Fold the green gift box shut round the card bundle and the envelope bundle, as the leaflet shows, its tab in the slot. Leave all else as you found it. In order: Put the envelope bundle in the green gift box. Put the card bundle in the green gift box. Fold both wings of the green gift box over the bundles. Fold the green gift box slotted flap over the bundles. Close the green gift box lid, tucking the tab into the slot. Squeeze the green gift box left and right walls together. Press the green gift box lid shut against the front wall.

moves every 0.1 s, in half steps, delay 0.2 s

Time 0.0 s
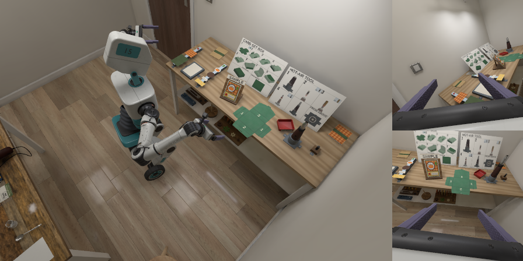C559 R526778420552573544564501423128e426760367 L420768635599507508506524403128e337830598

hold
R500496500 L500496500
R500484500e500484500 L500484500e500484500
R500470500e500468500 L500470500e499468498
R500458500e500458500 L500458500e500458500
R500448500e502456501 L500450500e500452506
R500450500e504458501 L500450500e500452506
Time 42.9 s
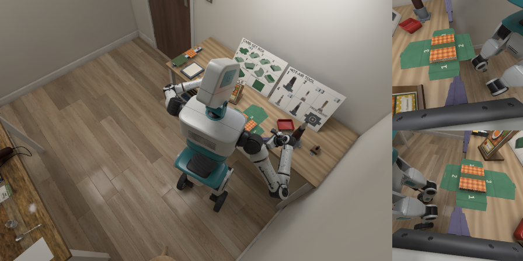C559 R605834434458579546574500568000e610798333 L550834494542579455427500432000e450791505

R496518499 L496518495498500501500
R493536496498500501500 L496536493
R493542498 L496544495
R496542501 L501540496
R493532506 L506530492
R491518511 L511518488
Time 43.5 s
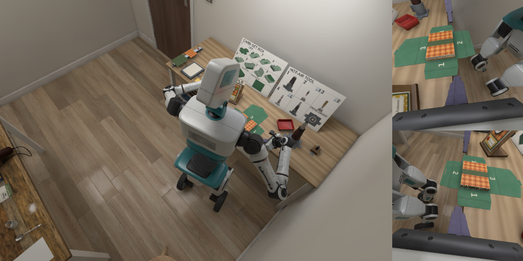C559 R604841433458579545574500568000e608799333 L549841493542579455427499432000e449793504

R493498510 L509500489
R493482506 L506482492
R493470506 L505468495
R494464510 L509462493
R492460517 L516462489
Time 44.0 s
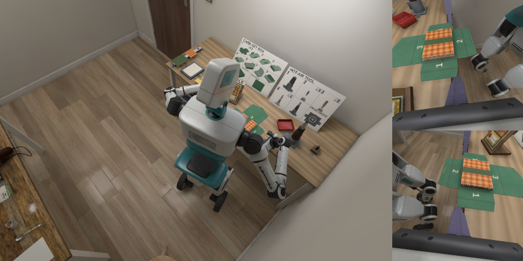C559 R602844435458579545574500568000e608800334 L551843491542579455427500432000e450795503

R490462524 L523462487
R491464534 L532462489
R495464541e535504544 L540466493
R498470544498500499500e540504553 L544474494502502501500
R495480547495500495500 L547478491505500505500
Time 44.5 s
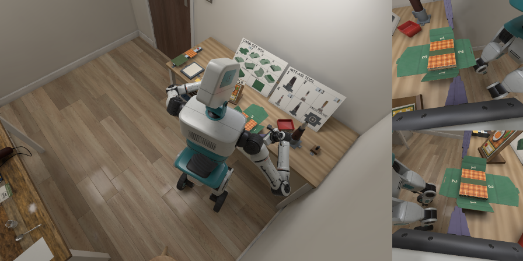C559 R600833441458579545574500568000e615799339 L556833488542579455427500432000e455792506

R493484548489500491500 L545482489512500511500
R491482542485500485500 L540482489516500514500
R492480531487500485500 L532482489516500512500
R492482523488500489500 L522484490513500511500
R490488517489500491500 L516488489511500509500
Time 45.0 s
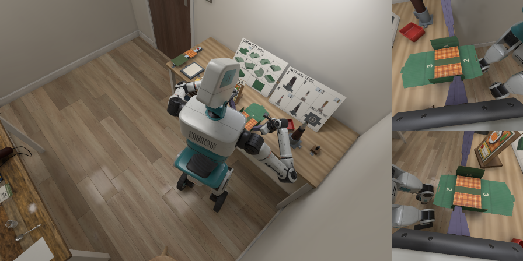C559 R598827453465586538574501568000e628799359 L569827486535585461426499432000e472788509

R491494513492500492500 L510494491510498507500
L505498495505498505500
hold
R500500500500500500500
hold
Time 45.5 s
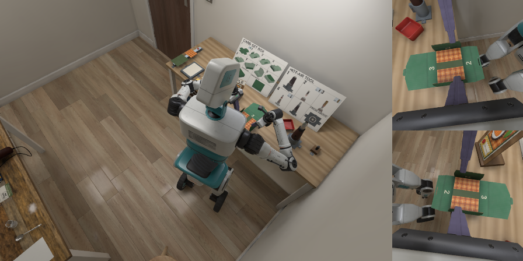C559 R596824458472591530574500568000e632799374 L573824483528591470427500432000e482784510

hold
R499508502497498497500 L501508498503502503500
R495514505495498495500e508492514 L503518497506502507500
R495522505e508490506 L503526497505500505500
R495530505e503496497 L505532495
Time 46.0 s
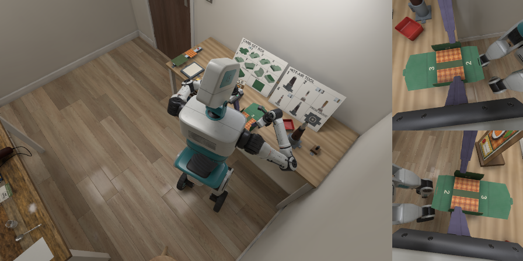C559 R596824458473592529573500568000e632799375 L573824483527592470426500432000e483783510

R492526508502500501500 L508524492498500499500
R492518508505500505500 L508518492493500496500
R492516508511500509500 L508516492489500491500
R493510506515500515500 L507510494485500485500
R497500503518500518500 L503500497482500482500
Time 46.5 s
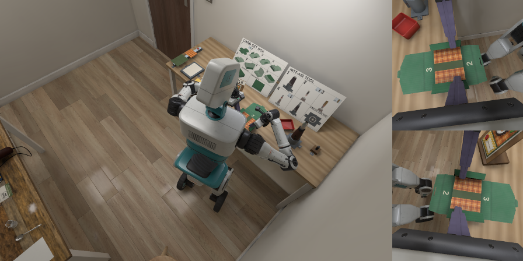C559 R594830460473592529573500568000e632799374 L575830481527592470426500432000e484786509

R498492501518500518500 L500492500483500484500
R500492500511500509500 L500492500489500491500
hold
hold
hold
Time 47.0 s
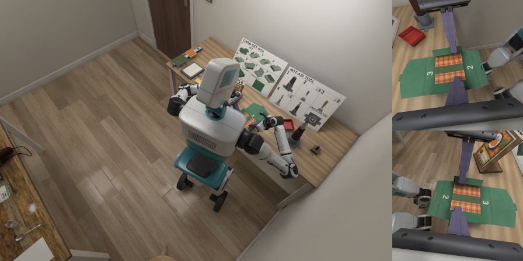C559 R593830461461582541573500568000e630798362 L575830480538583459426500432000e476791507

hold
R497500505501500502500 L503500497498498499500
R497498505500502500540 L505500495
R503484503495504495540 L503500497497500497500
R513468503488508489540 L499500498495500495500
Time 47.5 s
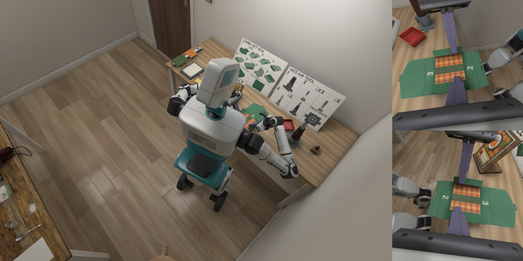C559 R593830461461582542573500568000e630798362 L576830480539582458427500432000e476791507

R517470508484518488540 L498500501495500495500
R516480514485528490540 L500500500494500493500
R518486518485530492540 L501500502494500493500
R518488518486530494540 L501500502495500495500
R516488518486532494530e508492556 L500500500495500495500
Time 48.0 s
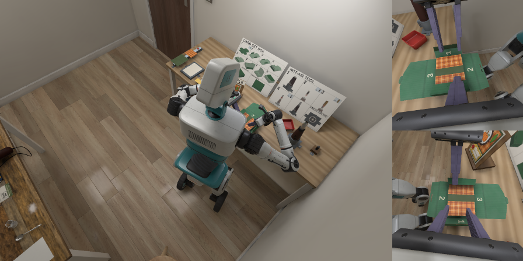C559 R596824463473589537582501557063e633797373 L576830479543578454427500432000e474793506

R515488517486532494500e513480554 L500500500494500493500
R515490515488532493500e514472550 L500500500494500493500
R512492513488532495500e514472542 L498500501495500495500
R509496510491532498500e511476532 L498500501495500495500
R508500506494534500500e510478520 L500500500495500495500
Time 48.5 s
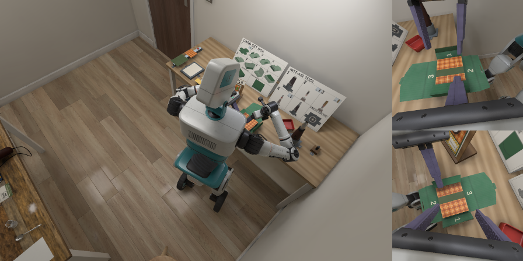C559 R600821468490595531595501530112e636793388 L576830480547573450427500432000e471795505

R505502503494534500500e509480516 L500500500495500497500
R505502503494534502500e509480516
R505504505496534501500e507480517
R505502505496534501500e507478517
R503502503494534502500e507478519
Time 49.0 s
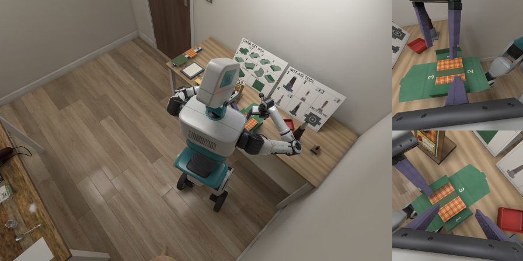C559 R602820470499597525600501497112e639787395 L576830480549569447427500432000e470797504

R503502503494534502500e505480519
R505502503496534501500e504480520
R505502503496534501500e504478520
R503502503494534502500e504478520
R501504504494534502500e502480520
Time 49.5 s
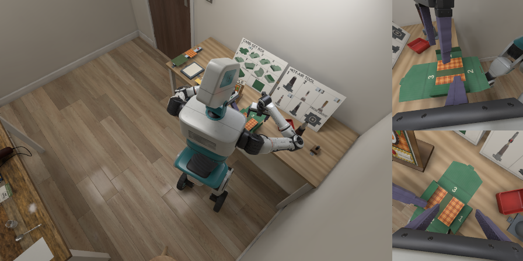C559 R604821471506598520593501464112e640781400 L576830480549569447427500432000e470797504

R501514504496534501500e502482516
R501524502497534503500e501484512
R499524502497530503500e502488508
R497520503497524503500e501488510
R487512514499514502500e495494520
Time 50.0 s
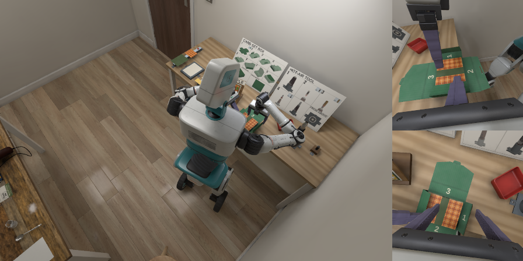C559 R604824471510599512576500435112e641776405 L576830480549569447427500432000e470797504

R478506525
R475502528
R474502526
R478504525500500500500
R479508522
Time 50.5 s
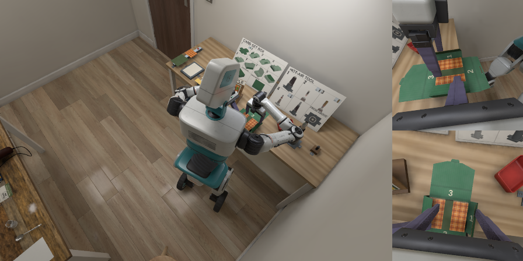C559 R600827476510599510568500427112e639775411 L576829480549569447427500432000e470797504

R484510517
R491512511
R495512505
R498508501
R500504500
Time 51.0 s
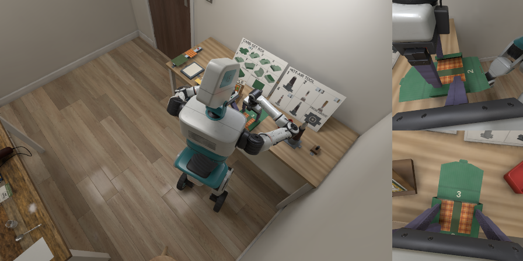C559 R595830481510599509568500427112e635777418 L576829480549569447427500432000e470797504

hold
hold
hold
L488490489500498500500
L476480475499494498500
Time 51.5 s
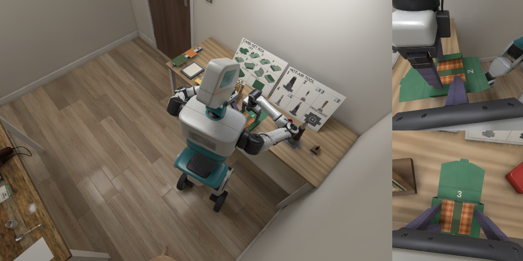C559 R595831481510599510568500427112e635777418 L576829480549569447427500432000e470797504

L465490456499490496500
R500500500500500500496 L455506436497488497500
R500504500 L450514427495486497500
R500508500 L453516428495486495500
R500506500500500500506 L459524430496486495500
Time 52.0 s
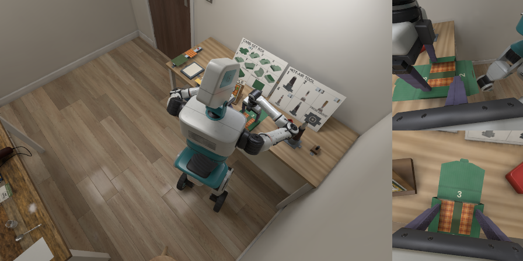C559 R595831481510599510568500427112e635777417 L568828470554568450432501427000e459799502

R500504500 L468534432497486497500
L484546444498488499500
L502558462498492501500
L511558480498494501500
L513550496500496500500
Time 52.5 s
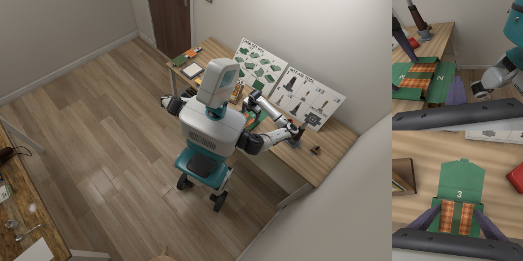C559 R595831481510599510568501427108e635778417 L559836452563565457443501418000e443805492

L519526509
L524500518500498500500
L518472518
L512450511500496500500
L515442517502494499500
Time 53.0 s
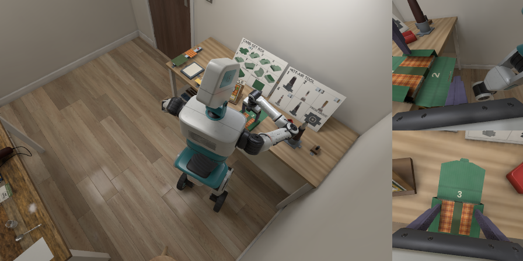C559 R595831481510599510568501427108e635778417 L563846451564564458446500416000e446809488

L520444519500494500500
R498502499500500500500 L525450524500492500500
L530456527500492500500
L533464528500492500500
R500502500 L533474528499490498500
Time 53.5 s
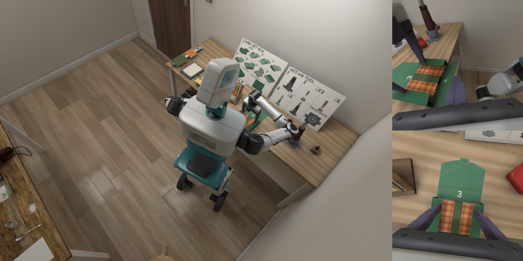C559 R595831482510599510568500427108e635778417 L568832456566565462450500413000e452807493

L531484529499490498500
L528490525500492500500
L522498521
L515504515
L510510512
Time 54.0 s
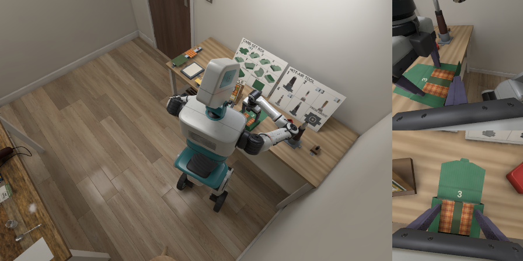C559 R595831481510599510568500427108e635778417 L576826463569564467456500410000e460806495

L509514510
L507518509502498499500
L504518505
L501516502
hold
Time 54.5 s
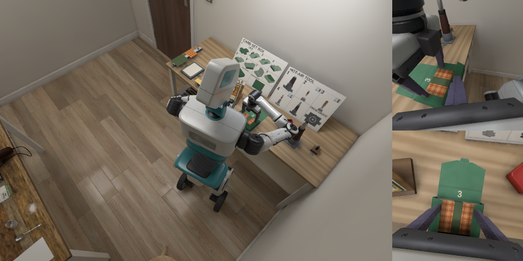C559 R595831482510599510568501427108e635778417 L579827466570564467457500410000e461807495

L498510499
hold
hold
hold
hold
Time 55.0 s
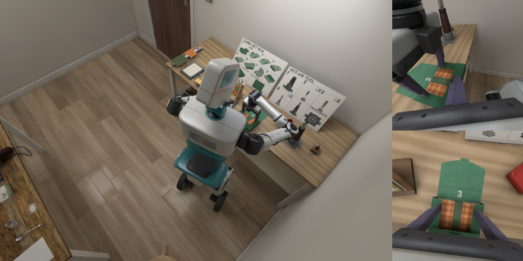C559 R595831482510599510568501427108e635778417 L580828466570564468458501409000e461807495

R501502498500500500496
R503502497
hold
R501502498500500500506
hold
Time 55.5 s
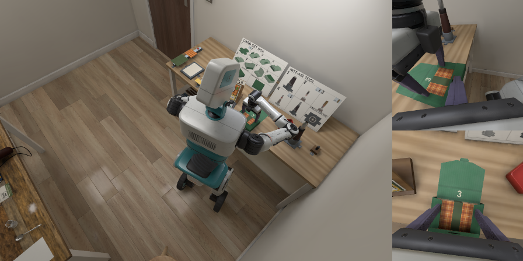C559 R595832481510599510568501427108e635778417 L580828466570564468458501409000e461807495

R500496500
R501474504e503478510
R505454511498500501460e508456514
R530462533497500503460e506458515
R557484555495500505460
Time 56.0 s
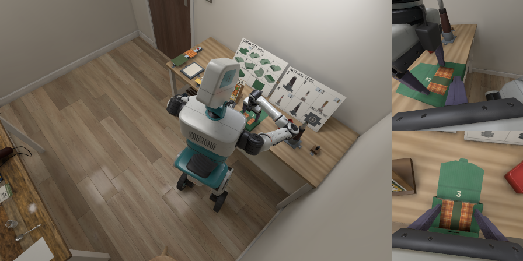C559 R595831481510599510568500427104e636776417 L580828466570564468458501409000e461807495

R570500563495500505460
R570508565497500505472
R571510567497500505500
R573512567497500503500
R570520565497500503500
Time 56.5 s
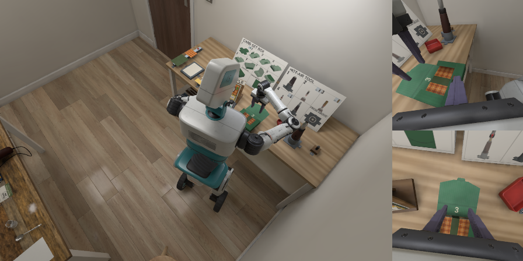C559 R610825495506600506568500427064e635769423 L580828466570564468458501409000e461807495

R563530561497500505500
R546540545497500505500
R531540529499500502500
R516526514
hold
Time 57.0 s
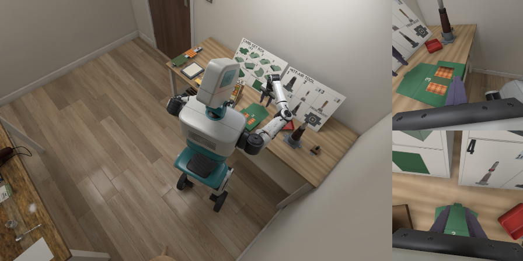C559 R626832511500600500568500427046e625766436 L580828466570564468458501409000e461807495

hold
hold
R501514502499498498500
R501526502
R500526500
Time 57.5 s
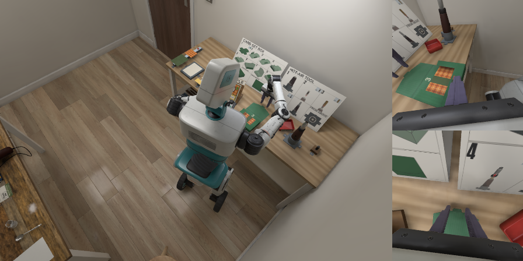C559 R628835513500600501568500427046e623767437 L580828466570564468458501409000e461807495

R500520500
R500514500
R500508500
R498504499
R497504497
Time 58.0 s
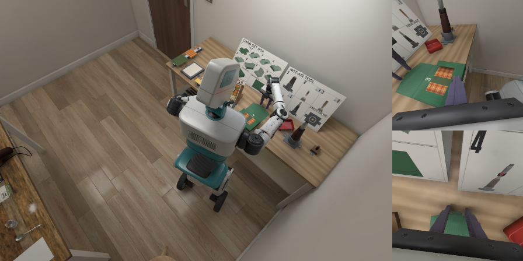C559 R629841513500600500569500427046e621769438 L580828466570564468458501409000e461807495

hold
hold
hold
R498504499498500501474
hold
hold
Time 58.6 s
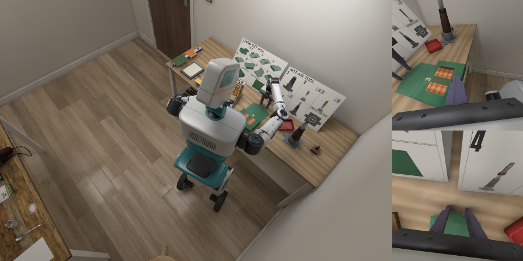C559 R628841513501600501569500427046e622769437 L580828466570564468458501409000e461807495

hold
hold
hold
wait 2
R499504498
hold
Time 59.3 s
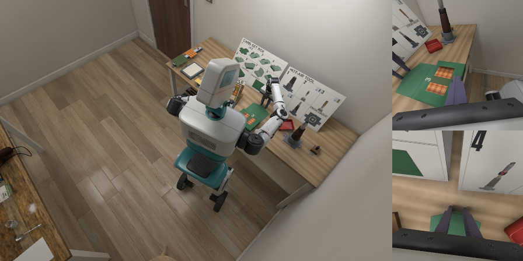C559 R628841513501600500569500427031e622769438 L580828466570564468458501409000e461807495

R501504498505500495500
R502500499514500484500
R501500498522500475500
R501498498523500473500
R499500498524500475500
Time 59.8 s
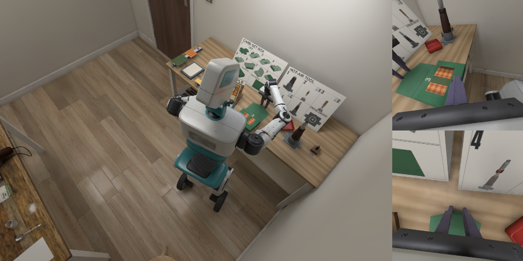C559 R628840513509599509568500427030e625770434 L580828466570564468458501409000e461807495

R499500498522498475500
R499498498522498475500
R498498499522498475500
R498498499524498475500
R498498499523498473500
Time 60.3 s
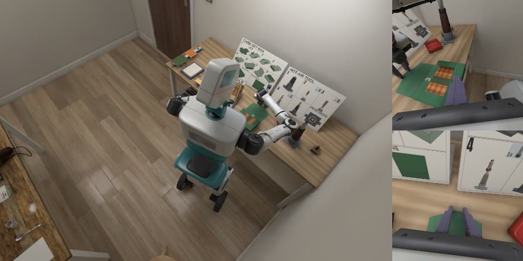C559 R628839512534588532568500427030e633774422 L580828466570564468458501409000e461807495

R498498499522498475500
R497498497522498475500
R495494497522498475500e499494504
R491486498521498478500e502440535
R495470497517500481500e501410548
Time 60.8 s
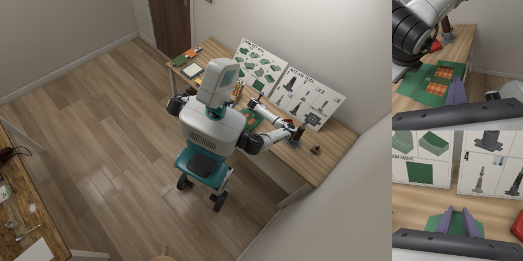C559 R628838512554567551568500427030e634779418 L580828466570564468458501409000e461807495

R495448491514500484500e498418538
R489432484511500487500e500436521
R479426479507500490500e502456508
R471428473507500490500e498464509
R464432467509500487500e492462517
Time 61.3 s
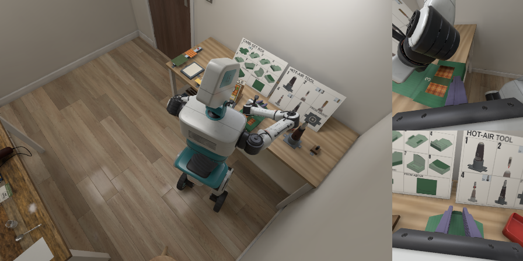C559 R625825510564548560569500427030e634761426 L580828466570564468458501409000e461807495

R458442462513500486500e478462531
R456454461514500484500e465460545
R456464461515500481500e451466555 Le500504494
R456474461517500481500e435468564
R455486465514498484500e390438583
